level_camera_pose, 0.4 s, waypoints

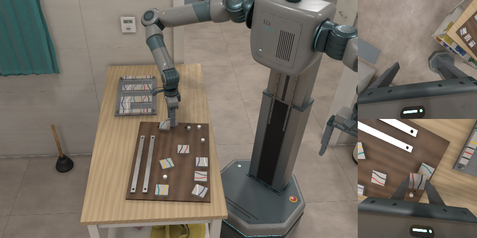R -41 1187 1383, 0 100 0, -21 0 98, 54. L 482 785 724, 0 100 0, -73 0 68, 128. Base. Camera 1262, 0 65 76, 100 0 0
R490797596500600500479500598054 L621696431500600500427500568128 B500500500

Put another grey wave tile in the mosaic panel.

R476797614500600500547500589046
